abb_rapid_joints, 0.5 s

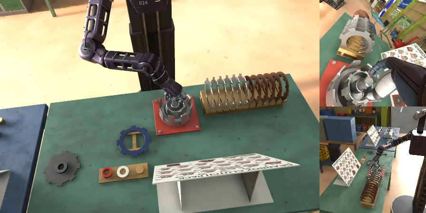R joints 50 24 -68 99 50 -60 5, 476 51 133, 3 0 -100, 49 87 2, 40, tips 13 13 104, 20 66 105, 6 66 105, -8 34 56, -18 33 50. Torso joints 802. Base. Camera 1066 -31 912, -58 1 -81, 11 99 -6
MoveAbsJ [49.8,24.1,-67.8,98.7,49.7,-60.0,4.8], vmax, fine, tool0;
g_MoveTo 40.2;
Set_thumb [12.5,12.9,104.5];
Set_index [20.1,65.7,105.1];
Set_middle [5.6,65.7,104.9];
Set_ring [-8.4,33.6,55.6];
Set_little [-18.2,33.2,50.1];
Set_torso [801.6];
Set_base [0.0,0.0,0.0];

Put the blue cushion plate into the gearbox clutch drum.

MoveAbsJ [56.5,27.7,-69.3,95.5,67.9,-61.9,-21.6], vmax, fine, tool0;
g_MoveTo 24.4;
Set_thumb [13.1,15.8,104.5];
Set_index [19.5,63.0,105.1];
Set_middle [5.1,62.8,105.4];
Set_ring [-8.4,33.6,55.4];
Set_little [-17.7,33.2,50.2];
Set_base [0.1,0.2,0.0];
